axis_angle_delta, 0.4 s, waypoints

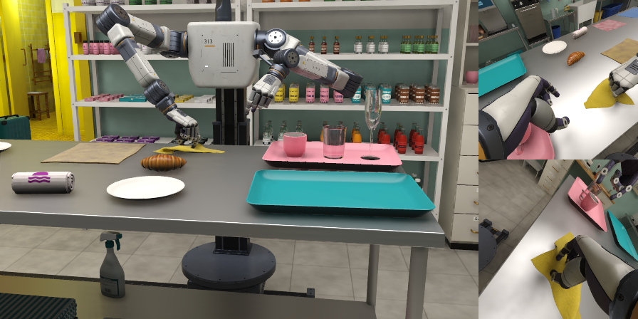R 449 -59 915, 1 0 -100, 5 100 1, 12, tips 15 29 123, 15 67 124, 7 43 70, -10 40 62, -21 40 56. L 470 177 1052, -7 -42 -90, -98 18 -1, 32, tips 15 -15 124, 15 -79 125, 6 -43 75, -10 -40 66, -21 -39 59. Base. Camera 2134 417 1288, -96 -16 -24, -17 99 -1

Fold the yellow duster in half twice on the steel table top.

right position: -4.8 -1.6 -0.4; rotation: -0.07 0.09 0.99 4.9; gripper: 1.4; thumb: 0.1 -0.1 0.0; index: 0.0 0.1 0.1; middle: 0.0 0.0 0.0; ring: 0.0 0.0 0.0; little: 0.0 0.0 0.0
left position: 0.0 0.0 0.0; gripper: 3.2; thumb: 0.0 0.0 0.0; index: -0.1 0.0 0.0; middle: 0.0 0.0 0.0; ring: 0.0 0.0 0.0; little: 0.0 0.0 0.0
base: 0.0 0.0 0.0
